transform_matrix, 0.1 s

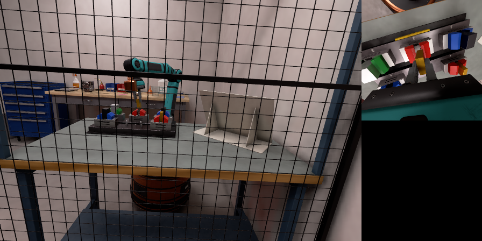R 400 -210 168, 14 17 -98, 19 96 20, 18. Base. Camera 1563 -170 346, -95 20 -25, 19 98 6
matrix: -0.971 0.193 0.139 0.400 0.216 0.961 0.172 -0.210 -0.100 0.197 -0.975 0.168; gripper: 0.018
base: 0.000 0.000 0.000

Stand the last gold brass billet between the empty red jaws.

matrix: -0.971 0.193 0.140 0.400 0.216 0.961 0.173 -0.210 -0.101 0.198 -0.975 0.167; gripper: 0.000
